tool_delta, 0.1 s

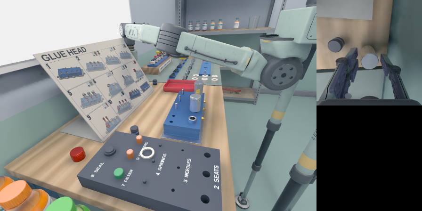R -186 268 876, -10 99 3, -95 -11 31, 47. Base. Camera 277, -3 48 88, 100 6 0

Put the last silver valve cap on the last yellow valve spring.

R500500500500500500476 B500500500
